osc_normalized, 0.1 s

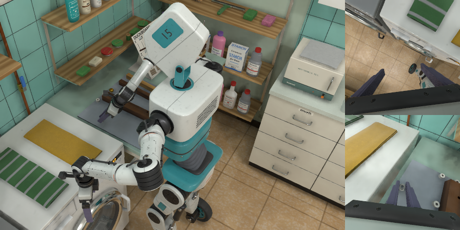R 525 66 856, 53 26 -81, 44 -90 0, 21. L 150 517 947, 0 0 -100, 64 -76 -1, 128. Base. Camera -519 990 2254, 38 -60 -71, -82 -57 5

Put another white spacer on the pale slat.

[0.025, -0.089, 0.071, 0.006, -0.001, -0.024, 0.99, 0.000, 0.000, 0.000, 0.000, 0.000, 0.000, -1.00, 0.000, 0.000, 0.000]
